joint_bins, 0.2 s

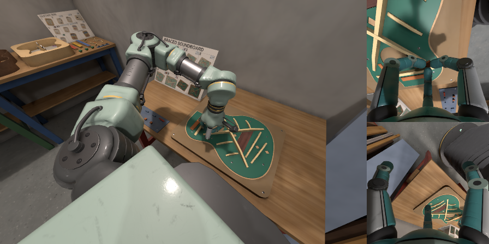R joints 122 66 -99 132 -107 119 95, 333 -300 219, 0 0 -100, -35 94 0, 142, tips 0 -82 147, 71 41 147, -71 41 147. L joints 101 47 -105 130 -117 95 -102, 380 197 82, -1 0 -100, -90 -43 0, 11, tips 0 14 132, 12 -6 132, -11 -6 133. Torso joints 359. Base. Head 45 50. Camera 80 54 530, 45 46 -77, 71 -71 0

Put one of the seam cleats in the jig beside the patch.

128 128 128 128 128 128 128 255 128 128 128 128 128 128 128 128 128 120 114 139 111 126 136 188 0 128 128 128 128 128 128 128 128 128 128 128 128 128 128 128
